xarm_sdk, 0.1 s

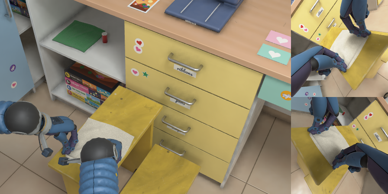R 501 165 515, -3 -6 -100, 42 90 -6, 0, tips 15 37 143, 24 47 142, 6 46 142, -9 32 64. L 386 267 515, -6 -4 -100, -86 -51 7, 0, tips 15 -38 143, 24 -44 142, 6 -46 142, -9 -32 64. Camera 457 -385 1448, 18 65 -74, 97 -24 3
right.set_servo_cartesian([500.8, 164.6, 515.4, -176.4, -0.2, 155.0])
right.set_gripper_position(0)
right.move_thumb(15.1, 37.4, 143.2)
right.move_index(23.6, 46.7, 142.2)
right.move_middle(6.1, 46.2, 142.4)
right.move_ring(-8.6, 32.1, 64.2)
left.set_servo_cartesian([386.4, 266.8, 515.3, 176.1, -0.4, -59.2])
left.set_gripper_position(0)
left.move_thumb(15.1, -37.7, 143.2)
left.move_index(23.9, -44.3, 142.3)
left.move_middle(5.9, -45.7, 142.4)
left.move_ring(-8.8, -31.9, 64.3)

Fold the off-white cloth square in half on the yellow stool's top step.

right.set_servo_cartesian([501.8, 163.3, 513.0, -176.3, 0.0, 155.0])
right.set_gripper_position(1)
right.move_thumb(16.5, 55.3, 140.3)
right.move_index(21.3, 38.9, 138.5)
right.move_middle(5.5, 37.3, 137.7)
right.move_ring(-8.6, 33.1, 61.4)
left.set_servo_cartesian([385.5, 267.3, 513.1, 176.0, -0.2, -59.3])
left.move_thumb(16.3, -55.8, 140.4)
left.move_index(21.7, -37.0, 139.3)
left.move_middle(5.5, -37.5, 138.1)
left.move_ring(-8.8, -32.8, 61.0)
